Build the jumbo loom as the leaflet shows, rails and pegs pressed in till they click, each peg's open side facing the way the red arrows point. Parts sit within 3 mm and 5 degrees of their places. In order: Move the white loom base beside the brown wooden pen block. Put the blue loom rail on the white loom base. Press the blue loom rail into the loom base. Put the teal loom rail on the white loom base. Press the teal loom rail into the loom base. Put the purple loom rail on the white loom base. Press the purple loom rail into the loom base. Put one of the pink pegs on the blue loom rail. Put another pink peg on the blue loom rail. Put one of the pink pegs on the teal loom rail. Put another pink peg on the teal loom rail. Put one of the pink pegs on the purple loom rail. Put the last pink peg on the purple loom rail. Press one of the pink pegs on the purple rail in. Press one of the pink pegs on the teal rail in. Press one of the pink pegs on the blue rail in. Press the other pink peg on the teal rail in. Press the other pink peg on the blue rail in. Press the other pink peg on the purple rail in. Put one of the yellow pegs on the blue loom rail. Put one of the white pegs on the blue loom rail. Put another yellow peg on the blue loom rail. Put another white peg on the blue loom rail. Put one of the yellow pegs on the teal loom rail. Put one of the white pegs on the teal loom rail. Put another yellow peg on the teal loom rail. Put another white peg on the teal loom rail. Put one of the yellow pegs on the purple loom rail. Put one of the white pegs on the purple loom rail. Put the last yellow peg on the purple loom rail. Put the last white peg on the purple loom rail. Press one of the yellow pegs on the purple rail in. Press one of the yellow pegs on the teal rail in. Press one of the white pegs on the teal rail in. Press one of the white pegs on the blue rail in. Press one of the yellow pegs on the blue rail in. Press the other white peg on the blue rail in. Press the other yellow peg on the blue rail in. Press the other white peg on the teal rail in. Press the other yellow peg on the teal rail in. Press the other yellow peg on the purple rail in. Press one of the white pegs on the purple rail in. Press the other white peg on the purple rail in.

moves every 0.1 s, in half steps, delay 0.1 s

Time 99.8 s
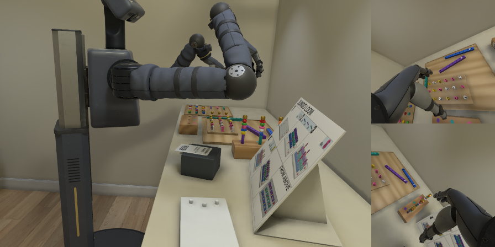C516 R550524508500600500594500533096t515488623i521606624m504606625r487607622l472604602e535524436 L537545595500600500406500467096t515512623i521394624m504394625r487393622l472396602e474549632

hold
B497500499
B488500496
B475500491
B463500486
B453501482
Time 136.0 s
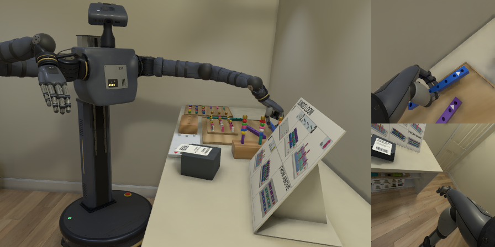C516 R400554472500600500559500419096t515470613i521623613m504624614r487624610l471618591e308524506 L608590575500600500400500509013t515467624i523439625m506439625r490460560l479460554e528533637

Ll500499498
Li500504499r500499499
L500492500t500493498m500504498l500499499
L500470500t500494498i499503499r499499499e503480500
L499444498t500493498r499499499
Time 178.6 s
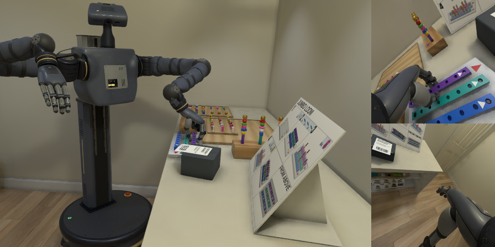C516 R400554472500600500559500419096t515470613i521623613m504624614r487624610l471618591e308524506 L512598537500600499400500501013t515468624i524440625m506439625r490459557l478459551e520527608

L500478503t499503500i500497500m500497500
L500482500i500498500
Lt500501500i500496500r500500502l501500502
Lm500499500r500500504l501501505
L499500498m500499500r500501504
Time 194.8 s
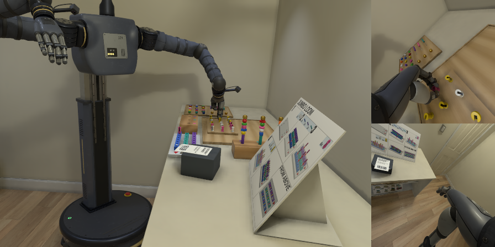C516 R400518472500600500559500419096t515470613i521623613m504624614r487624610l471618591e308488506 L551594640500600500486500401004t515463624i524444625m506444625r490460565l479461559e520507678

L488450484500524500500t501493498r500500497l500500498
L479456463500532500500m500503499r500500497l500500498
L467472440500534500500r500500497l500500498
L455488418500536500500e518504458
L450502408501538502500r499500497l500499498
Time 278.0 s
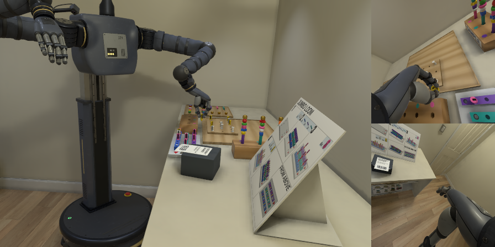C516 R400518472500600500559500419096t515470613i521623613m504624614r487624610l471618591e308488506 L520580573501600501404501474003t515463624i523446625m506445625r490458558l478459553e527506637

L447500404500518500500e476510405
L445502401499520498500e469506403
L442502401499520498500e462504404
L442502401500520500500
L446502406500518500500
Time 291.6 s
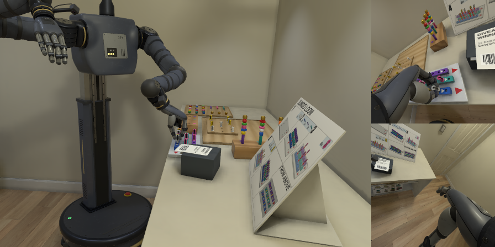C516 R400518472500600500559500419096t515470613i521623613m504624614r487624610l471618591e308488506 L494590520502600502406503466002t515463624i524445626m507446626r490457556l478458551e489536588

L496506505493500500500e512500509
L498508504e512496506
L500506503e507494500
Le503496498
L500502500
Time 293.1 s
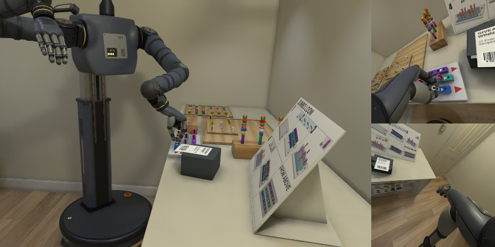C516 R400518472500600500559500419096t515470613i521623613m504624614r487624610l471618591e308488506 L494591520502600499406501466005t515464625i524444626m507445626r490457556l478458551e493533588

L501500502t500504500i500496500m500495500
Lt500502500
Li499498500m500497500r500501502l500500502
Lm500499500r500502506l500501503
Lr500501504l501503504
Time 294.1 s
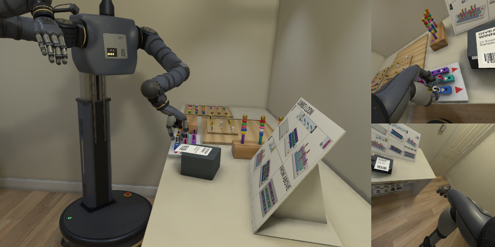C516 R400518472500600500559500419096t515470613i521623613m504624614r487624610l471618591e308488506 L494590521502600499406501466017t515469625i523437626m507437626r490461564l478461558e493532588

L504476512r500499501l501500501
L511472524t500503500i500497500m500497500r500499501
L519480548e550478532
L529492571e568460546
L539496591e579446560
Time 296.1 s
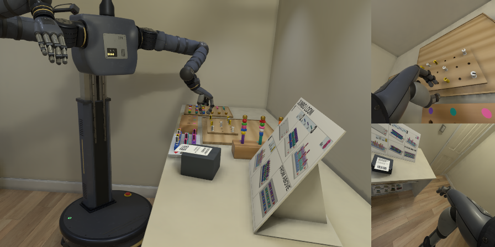C516 R400518472500600500559500419096t515470613i521623613m504624614r487624610l471618591e308489506 L529584615500600499405500467023t514472625i523434626m507434626r490460566l479461559e521505677

L541502602500502500500
L537504595
L527522572
L517540545
L510544520
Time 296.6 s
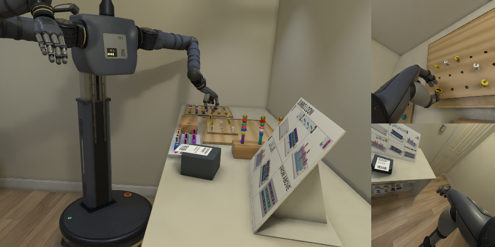C516 R400518472500600500559500419096t515470613i521623613m504624614r487624610l471618591e308489506 L537587639500600499405500469023t514472625i523434626m507434626r490460566l479461559e506498700

L506538508
L502522503
hold
hold
hold
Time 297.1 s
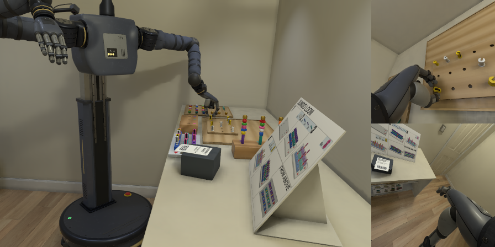C516 R400518472500600500559500419096t515470613i521623613m504624614r487624610l471618591e308489506 L538594641500600499405500468023t514472625i523434626m507434626r490460566l479461559e507499699

L499512498
L498520497t501494500i500507500m500505500
L497516500m500506500
Lt500494500i500508499m500506499
L500500500t500495500i500508499m500506499
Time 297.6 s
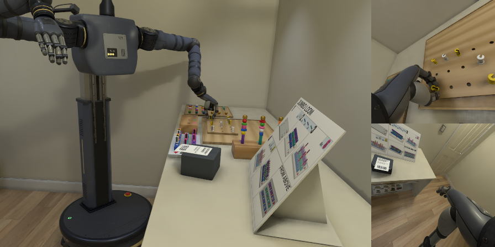C516 R400518472500600500559500419096t515470613i521623613m504624614r487624610l471618591e308489506 L538597641500600499405500468013t515467625i524440626m507439626r490460566l479461559e509500698

Lt500495500m500506500
Lt500495500i500506500
L500498500t500499500i500501500m499500500
L499490498t500494498i499503498m499502498
L499480498t501490496i498504497m499504497r500500497l500500497
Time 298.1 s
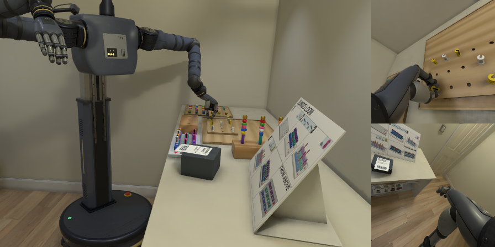C516 R400518472500600500559500419096t515470613i521623613m504624614r487624610l471618591e308489506 L538596641500600499405500468005t515464625i524446626m506443626r490460566l479461559e509500698

L499464498m500504498
L496452498i499505498m500504498r500500497
L493442488r500500497l501499498
L491442472l501499498
L480464445502498499500i499505499r500500497l500499498
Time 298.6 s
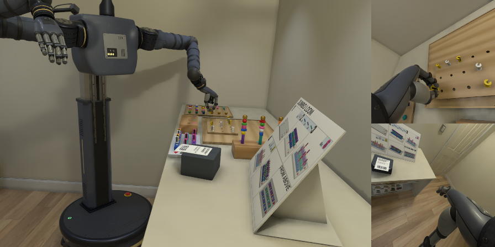C516 R400518472500600500559500419096t515470613i521623613m504624614r487624610l471618591e308489506 L537584639500600499405500468002t515462624i524446625m506444625r490460561l479460556e505497701

L471488419
L462498401t501492498r500499497l500500498e564532409
L455500396e563530391
L455496391l500499498
L455496391r499499499l500499498
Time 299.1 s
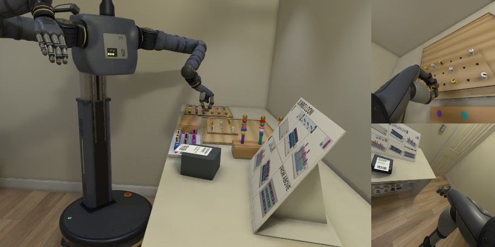C516 R400518472500600500559500419096t515470613i521623613m504624614r487624610l471618591e308488506 L528581615501600500405501468002t515463624i524446626m506444625r491459558l479459553e518503683

L456498393
L457502394502498499500
L455502396r500499499e512526370
L454500397
L457500397
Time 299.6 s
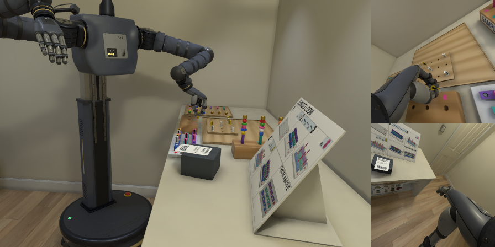C516 R400518472500600500559500419096t515470613i521623613m504624614r487624610l471618591e308489506 L517581586502600501406502466002t515462624i524446626m506444625r490458556l478459551e526512650

L458504396
L459502398e475506385
L460502402500500500500e472488388
L467514417e468500409
L473530435e467516434
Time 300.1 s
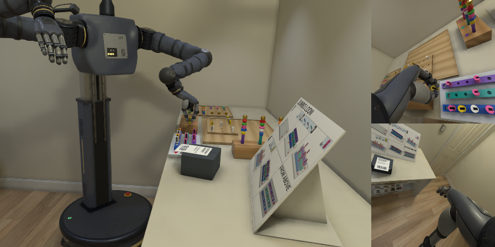C516 R400518471500600500559500419096t515470613i521623613m504624614r487624610l471618591e308488506 L506582559502600501406502466002t515462624i524446626m506444625r490458556l478459551e522515619

L485538464
L498536484499500498500
L503524498
hold
L500500500
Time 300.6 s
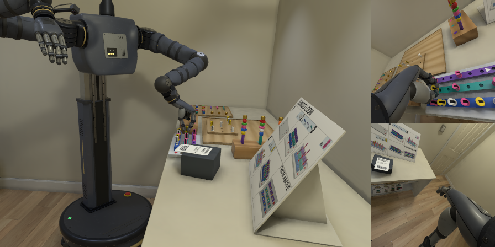C516 R400518472500600500559500419096t515470613i521623613m504624614r487624610l471618591e308488506 L504590552502600501406502466002t515462624i524446626m506444625r490458556l478459551e516520609

hold
hold
L500502500498500501500i498506498m500504499r500499499
L500504500497500500500
L502504499496500501500
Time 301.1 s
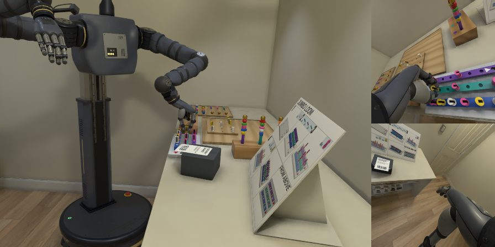C516 R400518472500600500559500419096t515470613i521623613m504624614r487624610l471618591e308488506 L503590552502600501406502466002t515462624i524446626m506444625r490458556l478459551e516520609

L500504497
L500504497497500500500
L499506498
hold
hold
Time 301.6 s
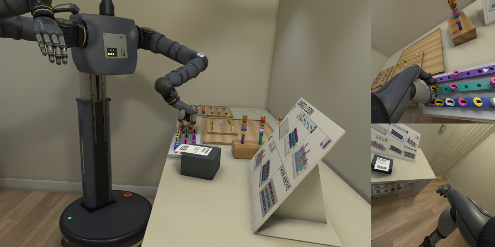C516 R400518472500600500559500419096t515470613i521623613m504624614r487624610l471618591e308488506 L503591551502600498406501466002t514463624i523447626m506444625r490457556l478459551e516521610

hold
L500498500
hold
L503498500503500500500
hold
L503502500
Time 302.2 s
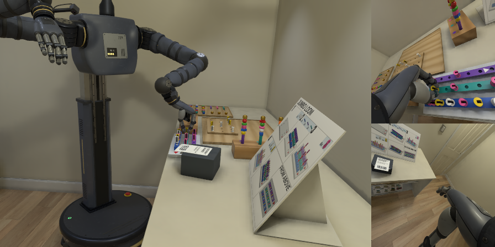C516 R400518472500600500559500419096t515470613i521623613m504624614r487624610l471618591e308488506 L504591551502600499406502466002t514463624i523447626m506444625r490457556l478459551e516521610

L503506500
hold
hold
hold
L500504500
hold
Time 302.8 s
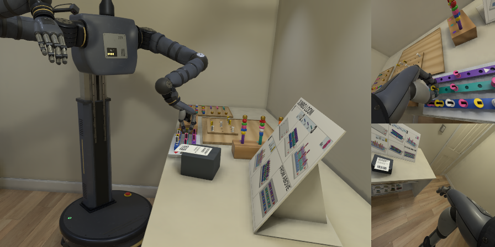C516 R400518472500600500559500419096t515470613i521623613m504624614r487624610l471618591e308488506 L504592551502600500406502466002t514463624i523447626m506444625r490457556l478459551e516521610

hold
L497500500t501494498i499504498m500503499
Lt500498500i500501500m500501500
Lt500501500i500499500m500499500
Lt500502500i500498500m500498500
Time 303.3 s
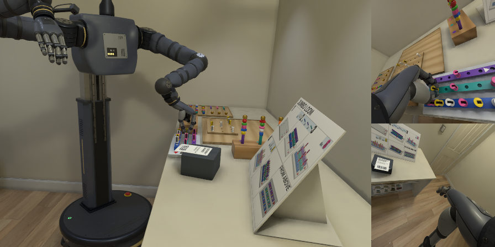C516 R400518472500600500559500419096t515470613i521623613m504624614r487624610l471618591e308488506 L504592551502600500406502466003t514463625i524446626m506444625r490457556l478459551e516521609

Lt500503500i500497500m500496500
Lt500504500i500496500m500496500
Lt500502500m500497500
Li500496500m500499500r500501501l500501501
hold
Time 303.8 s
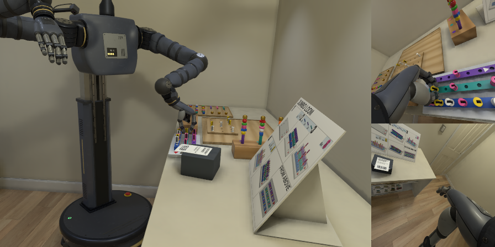C516 R400518472500600500559500419096t515470613i521623613m504624614r487624610l471618591e308488506 L504592551502600500406502466011t514467625i524442626m506440625r490457556l478459551e516521609

hold
Lt500502500i500497500m500497500r500501502l501500502
L500498500t501502500m500496501r500502503l500500502
L500494500t501503500m500495501r500501505l501501505
L500488500i500499500m501495501l500501503
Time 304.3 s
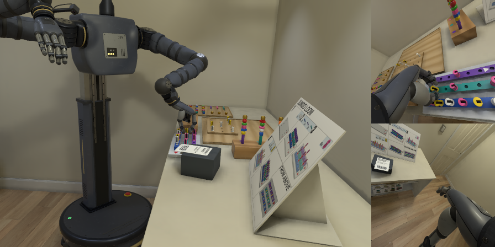C516 R400518472500600500559500419096t515470613i521623613m504624614r487624610l471618591e308488506 L504592551502600500406502466015t514468625i524438626m506439625r490459558l478459553e516521609

L501482502t500501500m501497500r500500503
L501470502m500501500r500500502l500500502
L500462500r500500502e508476497
L500472500r500500502
Lr500500502l500500502
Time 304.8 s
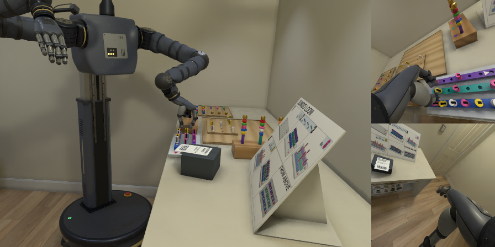C516 R400518472500600500559500419096t515470613i521623613m504624614r487624610l471618591e308488506 L504585551502600499406502466019t515470625i524437626m506436626r490460563l478461557e517518610

Lr500500502
hold
Ll501500501
L500502500501506502500
L500502500501514502500
L501502502501522502500
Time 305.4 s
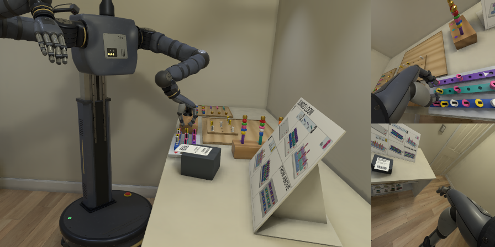C516 R400518472500600500559500419096t515470613i521623613m504624614r487624610l471618591e308489506 L504584551501600500405501468019t515470625i524437626m506436626r490460566l479461560e517517610

L500504503500528503500
L498504501498526501500
L500502500500518500500
L500500500500510500500
hold
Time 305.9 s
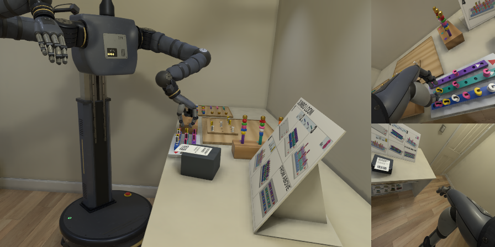C516 R400518472500600500559500419096t515470613i521623613m504624614r487624610l471618591e308489506 L503585551500600500401500488019t515470625i524437626m506436626r490460566l479461560e520515613

L500500500
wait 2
L499504498
L500508497
L500512497
L499516498
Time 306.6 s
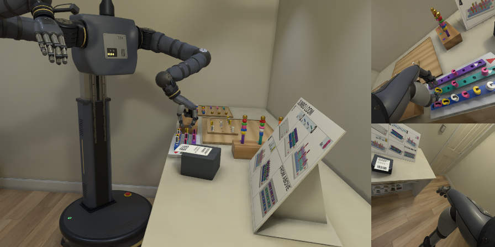C516 R400518472500600500559500419096t515470613i521623613m504624614r487624610l471618591e308489506 L503586551500600500401500489019t515470625i524437626m506436626r490460566l479461560e519515613

L499516498
L500512500
hold
hold
hold
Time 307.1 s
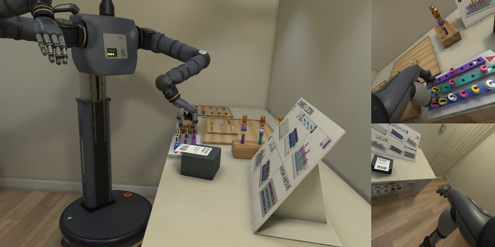C516 R400518472500600500559500419096t515470613i521623613m504624614r487624610l471618591e308489506 L503589551500600500401500489019t515470625i524437626m506436626r490460566l479461560e519517613

L500500503
L500502503t500495500i500505500m500505500
Lt500494500i500506500m500506500
L498500501t500494500i500506500m500506500
Lt500495500i500506500m500506500
Lt500500499i500506499m500501499
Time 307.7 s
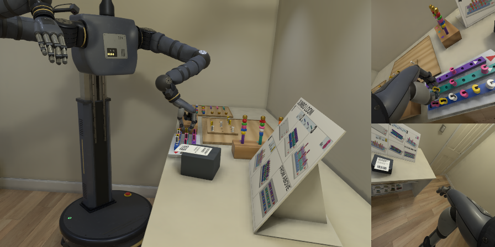C516 R400518472500600500559500419096t515470613i521623613m504624614r487624610l471618591e308489506 L503590551500600500401500489009t515466625i524442626m506441626r490460566l479461560e519517613

L501492502t500496499i500502499m500503499
L501482502t501491497i499502499m500504498r500500499l500500498
L501476502498494501500t501490497r500500497e504484499
L500478500497486502500l500500497
L501488502496476501500t501493498i499504498r500500497
